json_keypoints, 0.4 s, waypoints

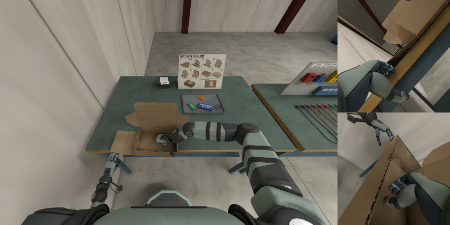R 430 46 875, 5 -1 -100, 34 94 1, 19, tips 12 23 105, 18 54 105, 3 55 105, -11 56 102. L 364 320 825, 82 -7 -56, -56 7 -83, 60, tips 13 -3 104, 17 -76 105, 3 -76 105, -11 -76 102. Base. Head 0 50. Camera 127 1 1558, 64 0 -77, 0 -100 0
{"right": {"points": [423.9, 47.3, 995.2, 423.3, 27.4, 875.2, 436.5, 64.4, 875.4], "thumb": [12.4, 22.9, 104.5], "index": [17.6, 54.3, 105.2], "middle": [3.2, 55.3, 105.4], "ring": [-10.7, 56.3, 102.3]}, "left": {"points": [265.7, 328.8, 892.4, 342.2, 323.0, 791.9, 386.7, 317.0, 857.9], "thumb": [12.7, -3.3, 104.4], "index": [17.4, -75.8, 105.1], "middle": [3.3, -75.7, 105.3], "ring": [-10.5, -76.1, 102.0]}, "base": [0.0, 0.0, 0.000], "head": [0.002, 0.873]}

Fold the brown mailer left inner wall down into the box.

{"right": {"points": [423.0, 45.2, 986.0, 421.5, 22.2, 866.2, 436.1, 64.4, 866.2], "thumb": [13.4, 20.3, 105.3], "index": [17.6, 60.4, 106.2], "middle": [3.2, 56.0, 104.9], "ring": [-10.8, 56.2, 102.4]}, "left": {"points": [279.4, 344.9, 947.6, 343.5, 328.2, 839.9, 392.3, 312.7, 900.7], "thumb": [12.3, -2.6, 104.4], "middle": [3.2, -76.2, 105.3], "ring": [-10.6, -76.0, 102.0]}, "base": [0.0, -0.1, 0.000], "head": [-0.016, 0.858]}
